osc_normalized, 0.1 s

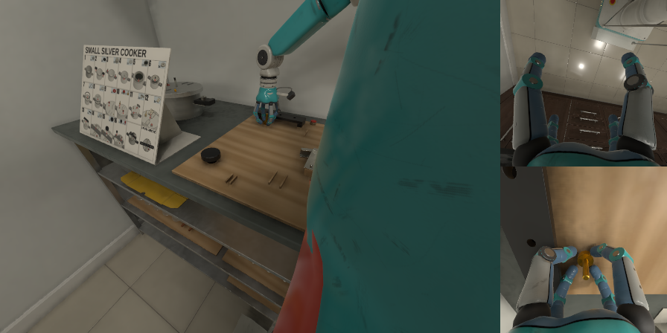R 384 -661 23, -1 0 -100, 70 72 0, 32, tips 0 -23 123, 22 0 123, 0 22 123, -22 0 123. L 301 298 156, 0 0 -100, -50 -87 0, 126, tips 0 73 123, 73 0 123, 0 -73 123, -73 0 123. Base. Head -60 38. Camera 119 -75 288, 39 -68 -62, -87 -50 0

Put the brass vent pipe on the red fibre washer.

[0.000, 0.000, 0.000, 0.000, 0.000, 0.000, 0.49, 0.000, 0.000, 0.000, 0.000, 0.000, 0.000, 0.000, 0.000, 0.000, 0.000, 0.000, 0.000, 0.000, 0.000, 0.000, 0.000, 0.000, 0.000, -1.00, 0.000, 0.000, 0.000, 0.000, 0.000, 0.000, 0.000, 0.000, 0.000, 0.000, 0.000, 0.000, 0.000, 0.000, 0.000, 0.000, 0.000]
